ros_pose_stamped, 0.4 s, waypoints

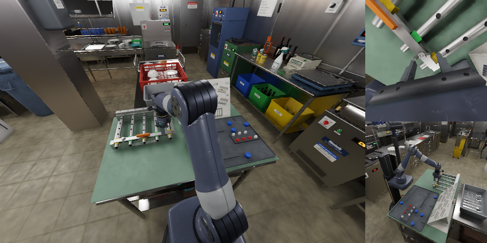R 548 132 94, 0 0 -100, 92 -39 0, 54. Base. Camera 22 136 656, 70 -16 -69, -22 -98 0
pose: {position: {x: 0.5480, y: 0.1316, z: 0.0938}, orientation: {x: 0.834, y: 0.552, z: 0.000, w: 0.000}}
gripper: {position: 0.0539}
base: {forward: 0.0000, left: 0.0000, turn_left: 0.000}

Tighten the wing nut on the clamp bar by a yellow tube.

pose: {position: {x: 0.5457, y: 0.1443, z: 0.0880}, orientation: {x: 0.829, y: 0.559, z: -0.001, w: 0.000}}
base: {forward: 0.0001, left: 0.0000, turn_left: 0.000}
